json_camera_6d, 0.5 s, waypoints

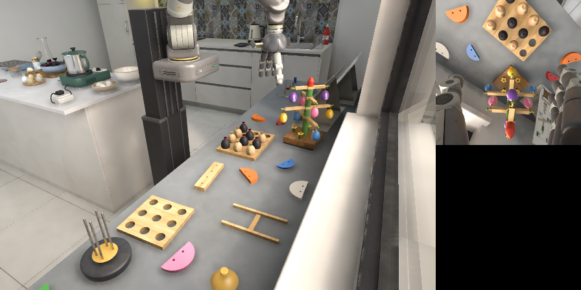R 237 -296 1182, 5 89 45, -11 -45 89, 152, tips 0 -92 176, 30 91 178, 0 91 178, -30 91 178. Base. Camera 1451, -3 -88 -48
{"arm": {"position": [0.237, -0.296, 1.182], "rotation": [-0.993, 0.093, -0.071, -0.106, -0.447, 0.888], "gripper": 0.152, "thumb": [0.000, -0.092, 0.176], "index": [0.030, 0.091, 0.178], "middle": [0.000, 0.091, 0.178], "ring": [-0.030, 0.091, 0.178]}, "base": [0.000, 0.000, 0.000]}

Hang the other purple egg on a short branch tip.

{"arm": {"position": [0.216, -0.303, 1.160], "rotation": [-0.994, 0.082, -0.065, -0.095, -0.450, 0.888], "gripper": 0.152, "thumb": [0.000, -0.092, 0.176], "index": [0.030, 0.090, 0.178], "middle": [0.000, 0.091, 0.178], "ring": [-0.030, 0.090, 0.178]}, "base": [0.000, 0.000, 0.000]}
